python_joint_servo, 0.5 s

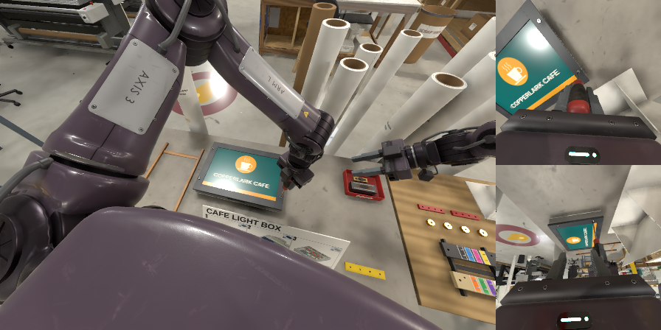R joints 87 58 -92 88 -63 38 33, 517 -186 1175, -6 71 -71, -100 -8 1, 47. L joints 116 1 -130 101 -48 18 -25, 423 -3 1086, 0 1 -100, -54 -84 -1, 29. Torso joints 929. Base. Head 23 57. Camera 120 25 1626, 50 21 -84, 39 -92 0
right.servo_j([1.513, 1.019, -1.603, 1.534, -1.100, 0.671, 0.569])
right.gripper.move(0.047)
left.servo_j([2.016, 0.017, -2.273, 1.767, -0.830, 0.317, -0.436])
left.gripper.move(0.029)
torso.move(0.929)
base.move(0.000, 0.000, 0.000)
head.move(0.399, 0.999)

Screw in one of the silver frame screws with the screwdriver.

right.servo_j([1.515, 1.018, -1.602, 1.533, -1.103, 0.673, 0.569])
left.servo_j([2.025, 0.022, -2.288, 1.783, -0.803, 0.306, -1.444])
left.gripper.move(0.000)
torso.move(0.927)
base.move(0.000, 0.000, -0.001)
